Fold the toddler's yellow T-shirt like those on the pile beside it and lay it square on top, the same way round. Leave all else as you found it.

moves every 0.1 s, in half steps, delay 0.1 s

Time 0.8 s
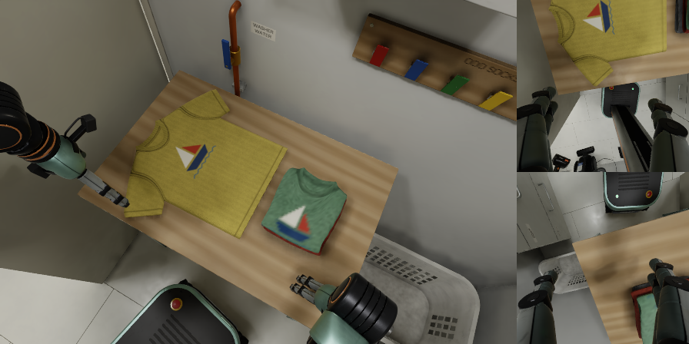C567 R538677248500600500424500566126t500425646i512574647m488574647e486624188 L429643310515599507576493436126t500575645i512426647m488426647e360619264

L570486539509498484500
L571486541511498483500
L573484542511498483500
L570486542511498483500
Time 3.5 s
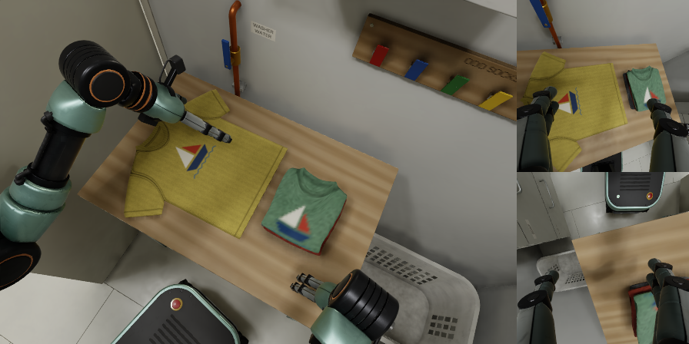C567 R539676251500600500419500559123t500429646i512570647m488570647e487624190 L474636337546586523568483429124t500571646i512430647m488430647e401623270

R505484521500480500500t500517504i500488503m500488503 L507504504503522508500t500484504i500513503m500513503
R507482522500478500500t500502499i500497499m500497499 L507504504503524508500t500498499i500503499m500503499
R507482525500476500500t500499498i500499499m500499499 L507504504502524510500t500501498i500500498m500500498
R507480528501474499500t500495497i500502498m500502498 L507504504502526510500t500505496i500497497m500497497
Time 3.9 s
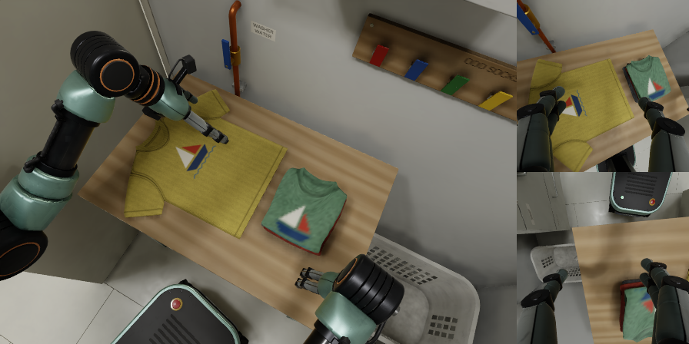C567 R541673256500600500411500545113t500434647i512565647m488565647e489623195 L475638338543589517556488418114t500566647i512435647m488435647e403622274

R507480528501472499500t500500498i500498499m500498499 L509506505503528511500t500500499i500501499m500501499
R508478527500472500500t500503499 L509506505503530511500t500496499i500504499m500504499
R508478529500472500500t500505499i500496499m500496499 L512504505503530511500t500494500i500505500m500505500
R508478532500472500500t500504500i500496500m500496500 L510506507503530511500i500505500m500505500
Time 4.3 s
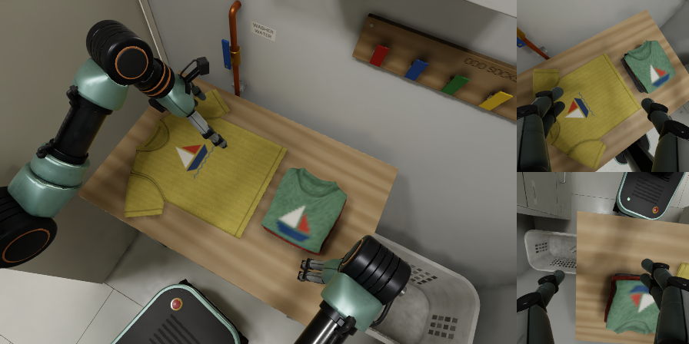C567 R542669262500600500404500528107t500437645i512562647m488562647e491621202 L477639339539591511540493409108t500563646i512438647m488438647e407620278

R508478532500470500500t500503500i500496500m500496500 L510506507503532511500i500505500m500505500
R508476532500470500500t500506500i500495500m500495500 L510506507505532513500t500495500i500505500m500505500
R508476532500470500500t500508500i500495500m500495500 L512506505505532513500t500492500i500505500m500505500
R510474534500468500500t500509500i500492500m500492500 L512506505503532514500t500491500i500505500m500505500
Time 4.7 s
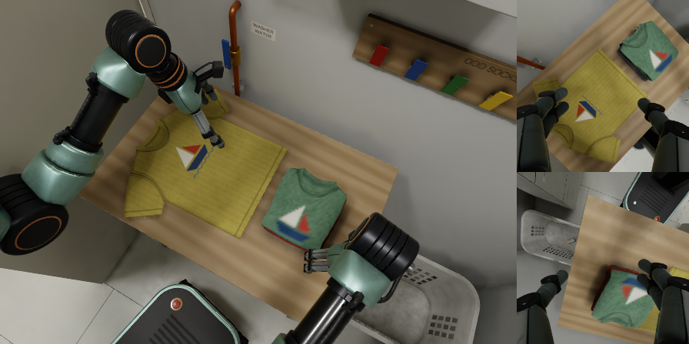C567 R544665269500600500400500507096t500443645i512556647m488556647e494618208 L480641340533594505519499402096t500557646i512444647m488444647e413617282

R510476534501468499500t500507500i500495500m500495500 L513506507503534514500t500492500i500505500m500505500
R508476532501468499500t500507500i500495500m500495500 L513506507505534513500t500493500i500509500m500509500
R508476532500468500500t500506500i500495500m500495500 L512508505505534513500t500494500i500505500m500505500
R510476534500470500500t500506500i500495500m500495500 L510506507505532513500t500495500i500505500m500505500
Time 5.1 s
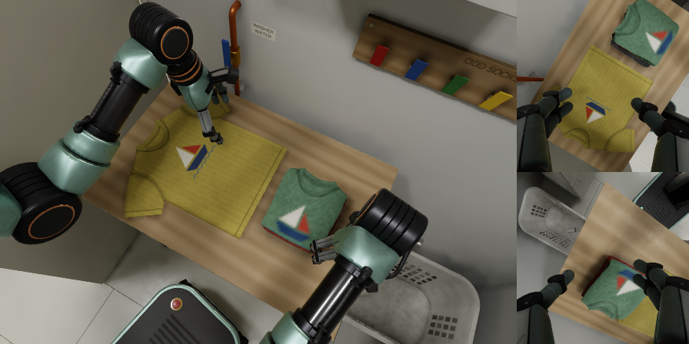C567 R547660276500600500401500484081t500452645i512550647m488550647e497615215 L482643342524597501494502400080t500548646i512451646m488451646e419614285

R510476534500470500500t500506500i500495500m500495500 L510506507503532511500t500495500i500505500m500505500
R507476531501470501500t500506500i500495500m500495500 L512506505503530511500t500494500i500505500m500505500
R507476531501470501500t500505500i500495500m500495500 L510506504503530511500t500494500i500505500m500505500
R507478528500472500500t500506500i500491500m500491500 L510506504505528513500t500493500i500505500m500505500
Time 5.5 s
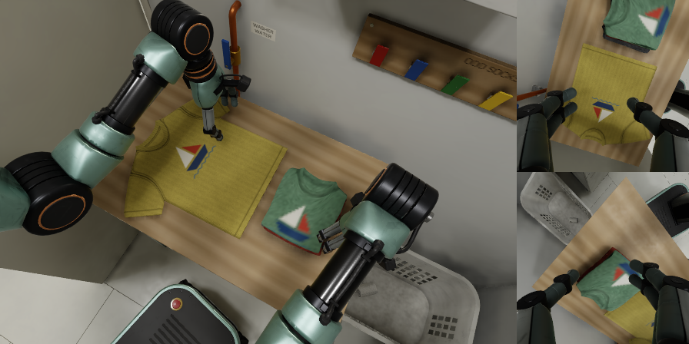C567 R549656283499600500407499463068t500459646i512544647m488544647e500610221 L485645344516599498472503404068t500542646i512456646m488456646e424610288

R507478528501474499500t500504500i500495500m500495500 L510506504503528511500t500496500i500505500m500505500
R507480525501476499500t500504500i500495500m500495500 L510504504503528511500t500496500i500505500m500505500
R507482525500476500500t500504500i500495500m500495500 L507504504503526511500t500496500i500505500m500505500
R507482525500476500500t500505500i500495500m500495500 L507504504503524508500t500495500i500505500m500505500
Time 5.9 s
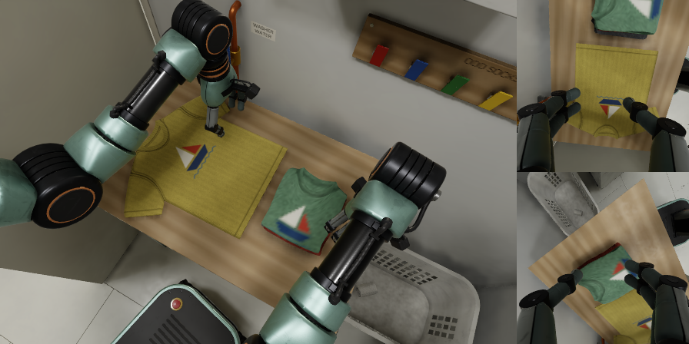C567 R551652289500600500416500446057t500464646i512538647m488538647e503606226 L487646345507600498453502412058t500536646i512462646m488462646e429606289

R507482522500480500500t500505500i500495500m500495500 L507504504503522508500t500495500i500505500m500505500
R505482521501480499500t500505500i500495500m500495500 L507504501503520508500t500495500i500505500m500505500
R504484517501482499500i500495500m500495500 L506502500502518507500i500505500m500505500
R502488513500484500500t500504499i500497499m500497499 L504502501502516504500i500505500m500505500
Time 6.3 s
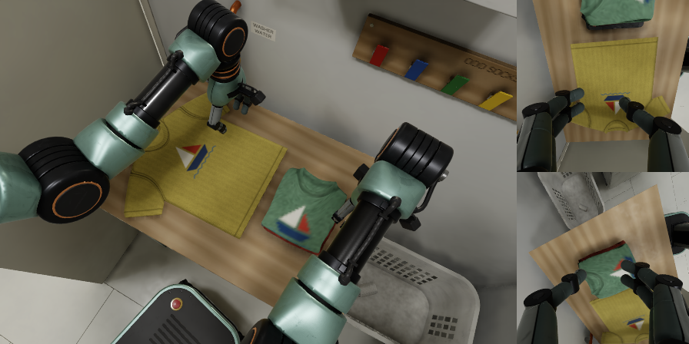C567 R552649294500600500424500435046t500469646i512532647m488532647e505602230 L488648345501600499441500419047t500531646i512467647m488467647e432604290

R500492508t500512497i500491498m500491498 L501500501503510503500t500494499
Rt500503500i500497500m500497500 Lt500489497i500508498m500508498
Rt500497501i500500501m500500501 Lt500501500i500501500m500501500
hold
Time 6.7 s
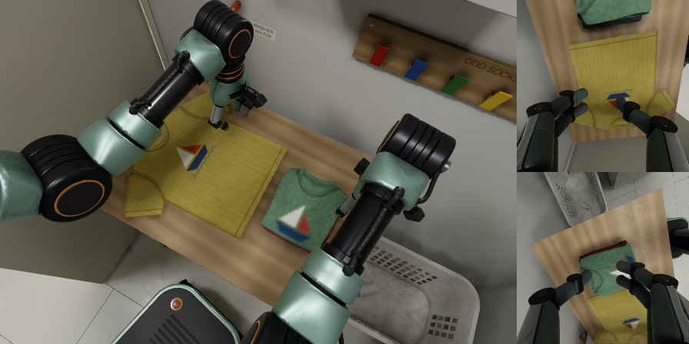C567 R553648295500600500427500432036t500474645i512527646m488527646e506600231 L489648346500600500437500422033t500523644i512473646m488473646e433603290

Li500498501m500498501
hold
R498496496
R497496494
